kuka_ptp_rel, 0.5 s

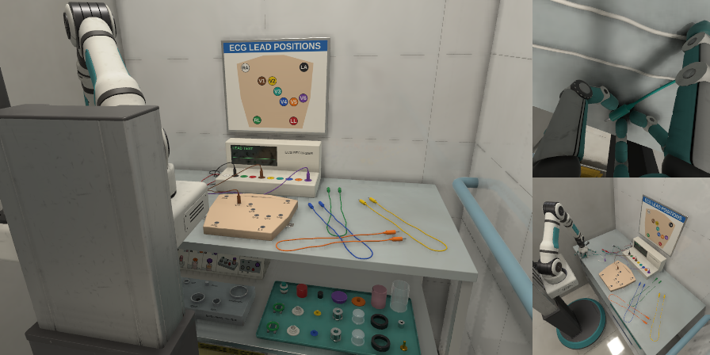R joints -46 41 117 1 22 162, 374 326 -1, 0 1 -100, -45 -89 -1, 25, tips 0 -21 132, 113 -37 129, 12 17 132, -12 17 132, -109 -35 133. Torso joints 753. Base. Camera -583 -430 570, 91 22 -35, 23 -97 -3

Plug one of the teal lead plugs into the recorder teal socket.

PTP_REL {A1 -0.14, A2 0.28, A3 -0.36, A4 -0.13, A5 0.36, A6 0.60}
GRIP(17.0)
SET_thumb({thumb_x 0.0, thumb_y 5.3, thumb_z 0.5})
SET_middle({middle_x -3.2, middle_y -3.4, middle_z 0.7})
SET_ring({ring_x 2.7, ring_y -4.4, ring_z 0.6})
